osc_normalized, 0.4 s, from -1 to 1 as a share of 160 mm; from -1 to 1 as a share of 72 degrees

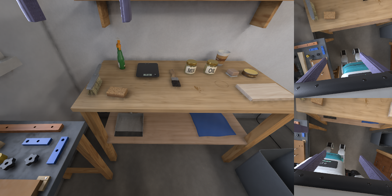R 282 -122 459, 0 0 -100, 0 -100 0, 128. L 359 110 423, 0 0 -100, 0 -100 0, 128. Base. Camera 156 3 440, 74 3 -68, 3 -100 0

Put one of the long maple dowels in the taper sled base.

[0.000, 0.000, 0.000, 0.000, 0.000, 0.000, -1.00, 0.000, 0.000, 0.000, 0.000, 0.000, 0.000, -1.00, 0.008, 0.000, 0.019]
